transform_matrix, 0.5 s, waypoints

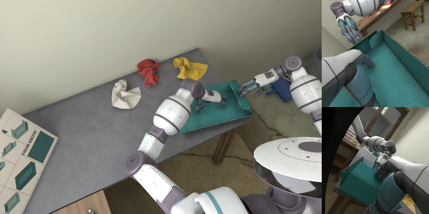R 680 -296 817, 1 47 -89, 2 88 47, 94, tips 21 1 153, 30 118 154, 6 114 154. L 693 -82 756, 1 -1 -100, 2 100 -1, 119, tips 21 20 148, 30 -135 150, 6 -139 149. Base. Camera 47 354 2007, 51 -12 -85, -29 -96 -4
right matrix: -1.000 0.021 0.011 0.680 0.023 0.885 0.465 -0.296 0.000 0.465 -0.885 0.817; gripper: 0.094; thumb: 0.021 0.001 0.153; index: 0.030 0.118 0.154; middle: 0.006 0.114 0.154
left matrix: -1.000 0.022 0.012 0.693 0.022 1.000 -0.012 -0.082 -0.012 -0.011 -1.000 0.756; gripper: 0.119; thumb: 0.021 0.020 0.148; index: 0.030 -0.135 0.150; middle: 0.006 -0.139 0.149
base: 0.000 0.000 0.000

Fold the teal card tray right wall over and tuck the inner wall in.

right matrix: -1.000 0.022 0.005 0.682 0.022 0.918 0.396 -0.290 0.004 0.396 -0.918 0.802; index: 0.030 0.116 0.154; middle: 0.005 0.116 0.154
left matrix: -1.000 0.026 -0.002 0.692 0.026 1.000 0.006 -0.080 0.002 0.005 -1.000 0.739; thumb: 0.021 0.018 0.149; middle: 0.006 -0.136 0.150
